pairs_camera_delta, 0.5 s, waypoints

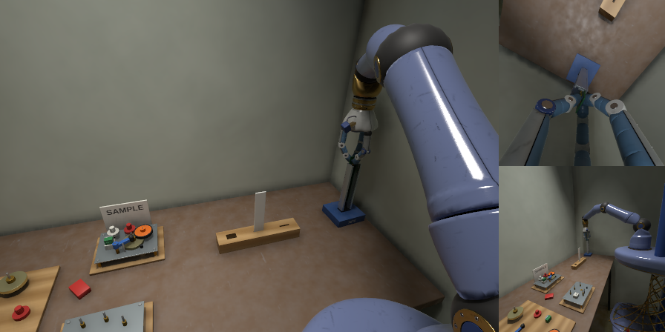R 307 -23 805, 0 90 43, -28 -42 86, 0, tips 0 -10 147, 6 4 146, -5 5 146. Base. Camera 586, 2 -87 -50

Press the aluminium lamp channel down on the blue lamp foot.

position x=+0 y=+1 z=+0 grip=+6 thumb thumb_x=+0 thumb_y=-4 thumb_z=+0 index index_x=+3 index_y=+1 index_z=+0 middle middle_x=-3 middle_y=+2 middle_z=+0
